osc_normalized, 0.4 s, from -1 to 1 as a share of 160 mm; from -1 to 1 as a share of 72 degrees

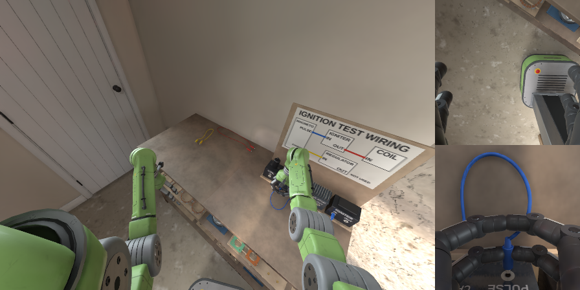R 602 -222 35, -12 6 -99, 46 89 0, 0, tips 18 -6 130, 18 4 130, -18 11 129, -18 -11 129. L 429 365 108, 0 0 -100, 0 -100 0, 126, tips 18 74 147, 18 -74 147, -18 -74 147, -18 74 147. Base. Head 12 44. Camera 114 17 793, 71 15 -69, 20 -98 0

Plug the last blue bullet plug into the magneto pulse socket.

[0.025, -0.013, 0.001, -0.001, -0.002, 0.000, 1.00, 0.000, 0.000, 0.000, 0.000, 0.000, 0.000, 0.000, 0.000, 0.000, 0.000, 0.000, 0.000, 0.000, 0.001, 0.002, 0.000, 0.000, 0.000, -1.00, 0.000, 0.000, 0.000, 0.000, 0.000, 0.000, 0.000, 0.000, 0.000, 0.000, 0.000, 0.000, 0.000, 0.000, 0.000, 0.000, 0.000]
